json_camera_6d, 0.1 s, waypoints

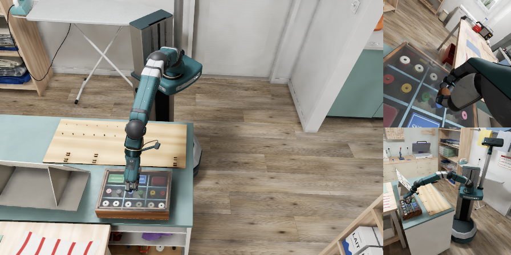R -226 233 1172, -3 69 72, -21 70 -68, 15, tips 16 31 124, 22 60 125, 3 62 126. Base. Camera 1133, 6 -68 -73
{"arm": {"position": [-0.226, 0.233, 1.172], "rotation": [0.978, 0.168, -0.125, -0.208, 0.701, -0.682], "gripper": 0.015, "thumb": [0.016, 0.031, 0.124], "index": [0.022, 0.060, 0.125], "middle": [0.003, 0.062, 0.126]}, "base": [0.000, 0.000, 0.000]}

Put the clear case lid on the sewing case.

{"arm": {"position": [-0.227, 0.232, 1.173], "rotation": [0.976, 0.171, -0.134, -0.216, 0.704, -0.676], "gripper": 0.001, "thumb": [0.018, 0.056, 0.114], "index": [0.021, 0.045, 0.119], "middle": [0.005, 0.050, 0.120]}, "base": [0.000, 0.000, 0.001]}
